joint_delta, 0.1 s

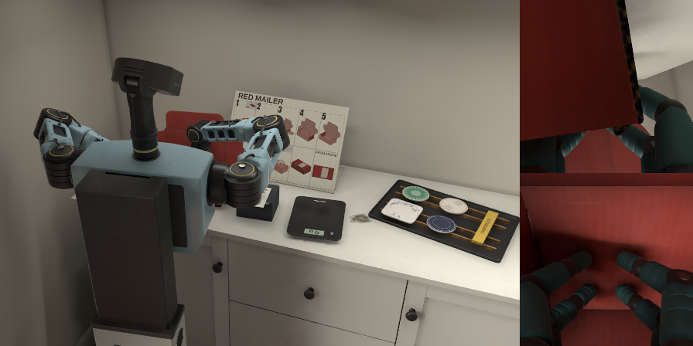R joints 94 12 -109 80 97 -73 -26, 486 -14 16, 0 -1 -100, -4 100 -1, 22, tips 19 -21 130, 19 17 129, -19 17 129, -19 -19 130. L joints 91 39 -119 131 15 -89 14, 488 134 72, 85 11 -52, -4 99 15, 7, tips 19 12 132, 19 -10 128, -19 -15 131, -19 3 127. Torso joints 726. Base. Camera -1089 -471 1056, 85 14 -51, 17 -99 1

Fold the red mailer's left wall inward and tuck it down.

R486500493494492517498506t500499501i500504502m500504502r500498501 L502502502498503506497493t500494498i500503499m500500500r500500500 T499
